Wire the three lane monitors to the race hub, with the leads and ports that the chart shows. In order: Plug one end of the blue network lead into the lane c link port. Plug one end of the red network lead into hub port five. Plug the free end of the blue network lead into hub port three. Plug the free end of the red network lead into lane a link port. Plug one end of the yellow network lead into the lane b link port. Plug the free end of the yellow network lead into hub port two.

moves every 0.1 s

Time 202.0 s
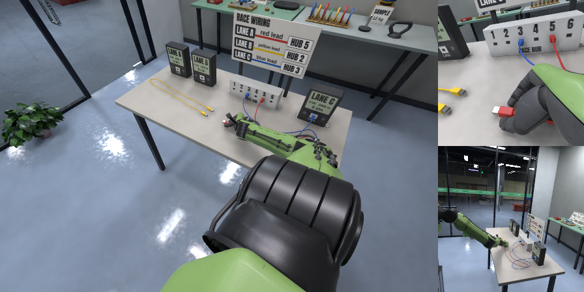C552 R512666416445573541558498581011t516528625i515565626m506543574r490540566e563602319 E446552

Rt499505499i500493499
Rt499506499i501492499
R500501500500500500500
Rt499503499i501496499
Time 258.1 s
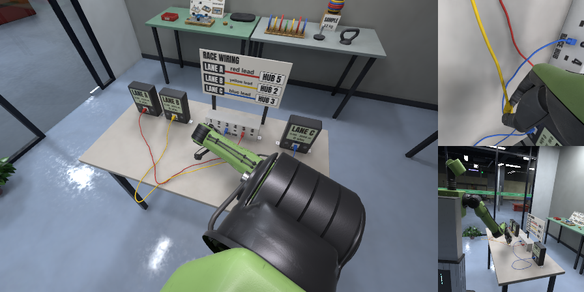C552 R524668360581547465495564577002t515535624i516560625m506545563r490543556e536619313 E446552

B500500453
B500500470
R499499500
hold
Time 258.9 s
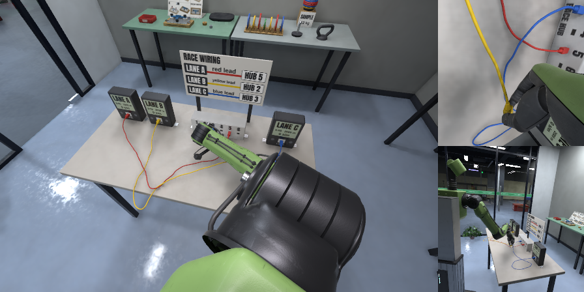C552 R523668360581547465495564577002t515535624i516560625m506545563r490543556e538619312 E446552

hold
hold
hold
hold
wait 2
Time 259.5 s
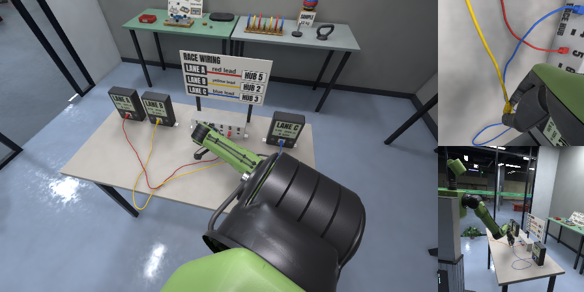C552 R524668360581547465495564577002t515535624i516560625m506545563r490543556e539619312 E446552

R494498505502493503500
R489496509505487506500
R488495511506483507500
R489495511507483507500
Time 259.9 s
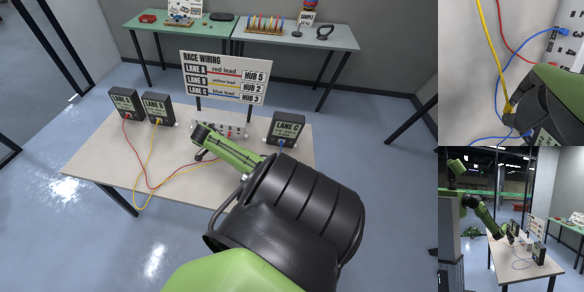C552 R519667365581556483476558578002t515535624i516560625m506545563r490543556e542619311 E446552

R489495511507483507500
R488496511506483506500
R488496511506483506500
R488496511507483505500
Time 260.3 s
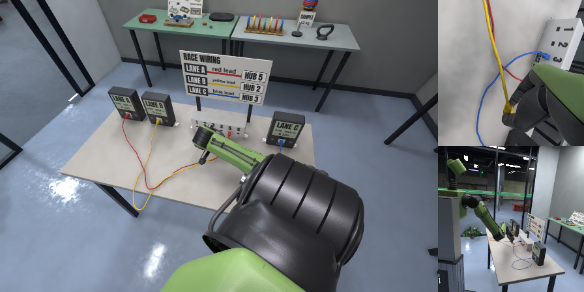C552 R514665371577563508453548574002t515535624i516560625m506545563r490543556e547618310 E446552

R489496511507482505500
R489496511507482505500
R489496511507482504500
R490496511506484503500
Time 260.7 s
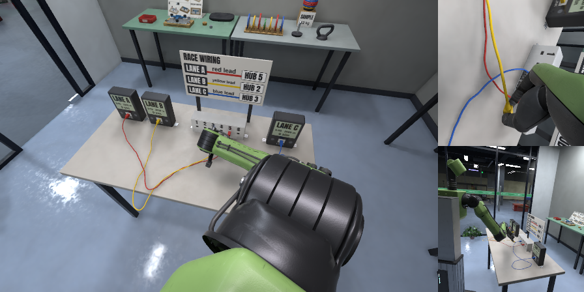C552 R508663377568566533432538563002t515535624i516560625m506545563r490543556e554616309 E446552

R493498507504490502500
R497499502502496501500
hold
hold
R500500500500500500500
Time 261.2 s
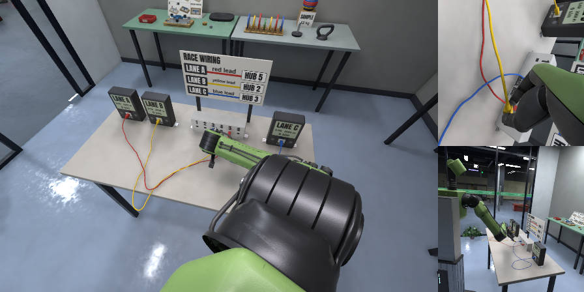C552 R507663378564566539428535560002t515535624i516560625m506545563r490543556e556615309 E446552

hold
B500500504
B500500517
R499500500 B500500536
B500500551
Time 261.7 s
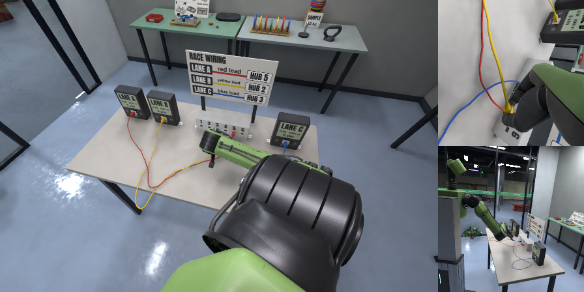C552 R507663378564566539428535560002t515535624i516560625m506545563r490543556e555615309 E446552

R497499500 B500500556
B500500551
B500500536
R501500499 B501500514
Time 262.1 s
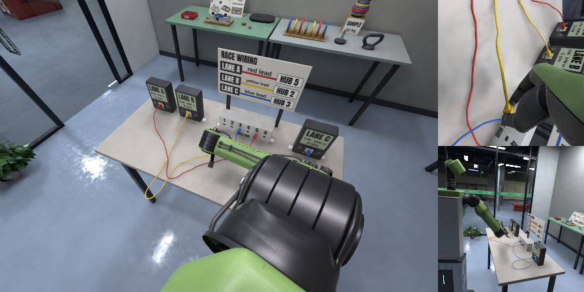C552 R507663378564566539428535560002t515535624i516560625m506545563r490543556e556615309 E446552

R502500499 B507500489
B518499467
R501501501 B528499451
B533498444
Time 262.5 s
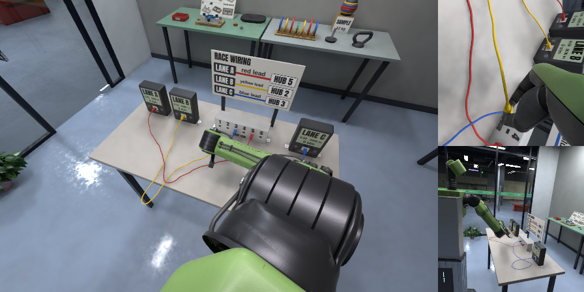C552 R507662379564566539428535560002t515535624i516560625m506545563r490543556e555615310 E446552

R499502501 B532498446
B525499457
B513500478
R501498498
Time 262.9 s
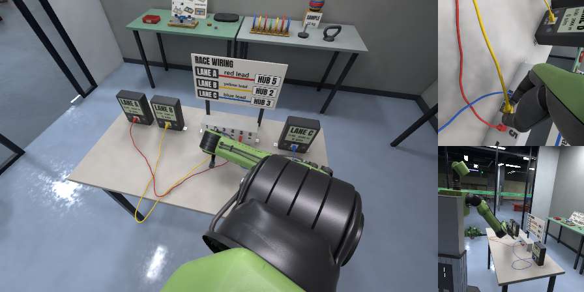C552 R508663378564566539428535560002t515535624i516560625m506545563r490543556e557614309 E446552

R500498498
hold
R499500501
hold
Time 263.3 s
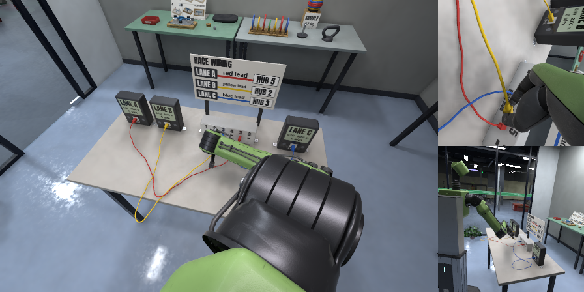C552 R507663378564566539428535560002t515535624i516560625m506545563r490543556e556615309 E446552

hold
hold
hold
hold
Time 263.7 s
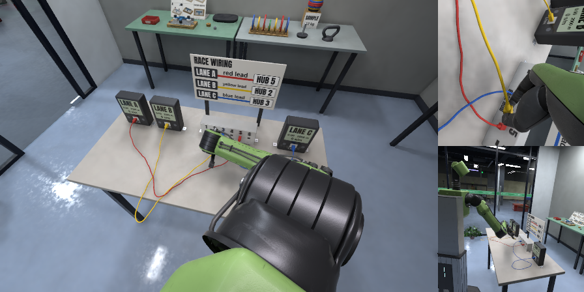C552 R507663378564566539428535560002t515535624i516560625m506545563r490543556e556615310 E446552

hold
hold
hold
R499501500500499500500
R494506504502493503500
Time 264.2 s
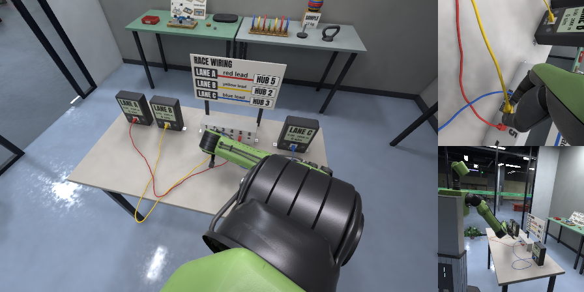C552 R507663379564566540427535559002t515535624i516560625m506545563r490543556e556615309 E446552

R489511509504487505500
R487514511505484506500t501512496i502486495
R486514511505483507500t502515495i503483494
R486514511506483508500t502518493i503480492
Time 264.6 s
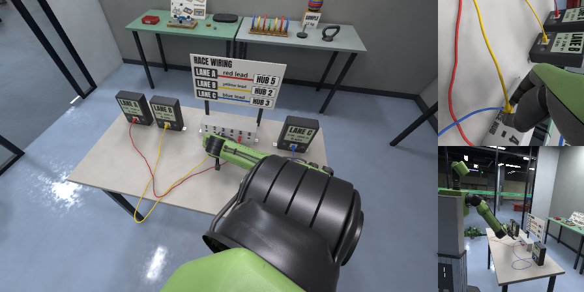C552 R500669384546568557413524542002t515535624i516560625m506545563r490543556e558614308 E446552

R488514511506484508500t503521492i504478491
R489513512506486508500t503524491i505476490
R490513512506487508500t503526489i505474488
R491512513506488508500
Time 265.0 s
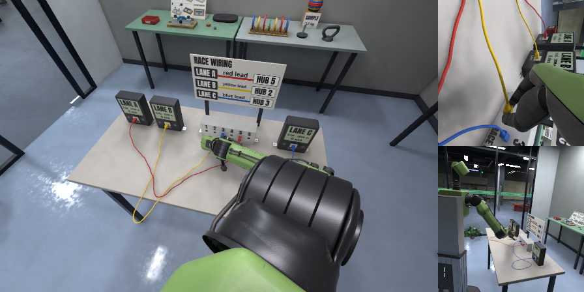C552 R494674389526567570404511525001t515536624i516559625m506545563r490543556e560614307 E446552

R492511513506489509500
R493509516507490509500t502518493i503480492m500500499
R495508518507491508500t502510497i502488496
R499505520506494506500
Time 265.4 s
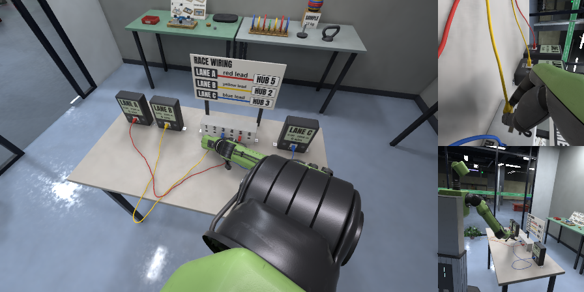C552 R490677397509562578401498513002t515535624i516560625m506545562r490543556e557615307 E446552

R503503519505497504500
R503501517504499502500t501512496
R502500512503500500500
R501500507
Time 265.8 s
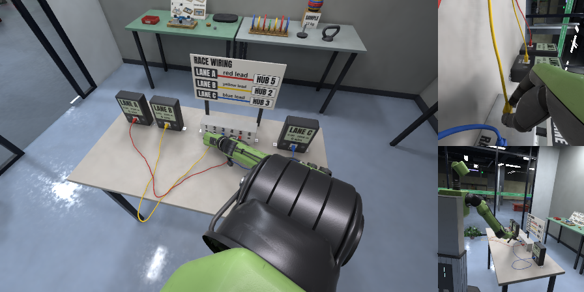C552 R491677403506558581401495511002t515535624i516560625m506545562r490543556e554615309 E446552

hold
R500500500
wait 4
R500498501499502501500
R500497503498504501500
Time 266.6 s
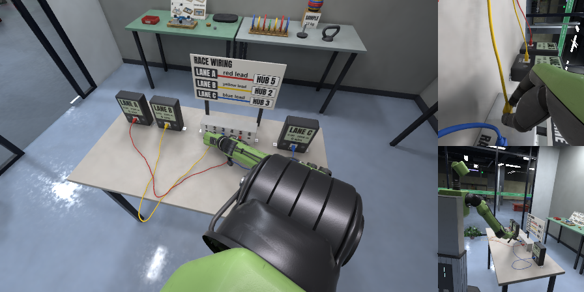C552 R492678403507559581401495512002t515535624i516560625m506545562r490543556e554616310 E446552

R500497506
R501499507500502501500
R501500506
R501501505501500500500
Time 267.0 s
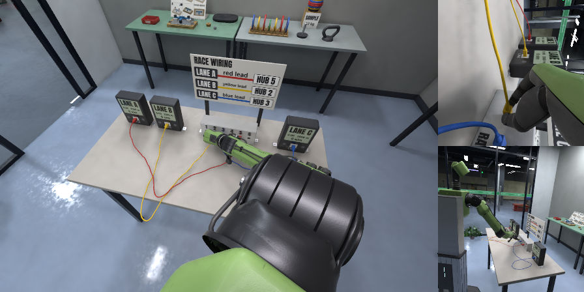C552 R492677406509560580401493515002t515535624i516560625m506545562r490543556e552615311 E446552

hold
Rt501514495i502485494
Rt501517494i502482493m500500501
Rt502520493i503480492
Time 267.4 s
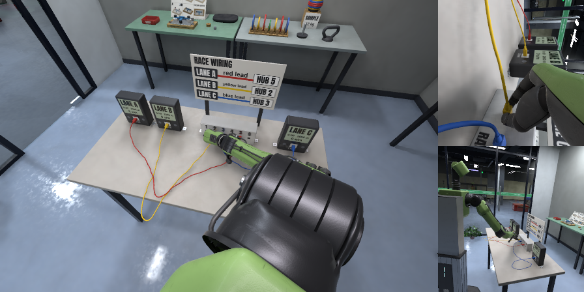C552 R492677406508559580401494515002t516535624i516559625m506545562r490543556e552616311 E446552

Rt502524491i504477490
Rt503527489i505474488
R500501502
R501501504t503526489
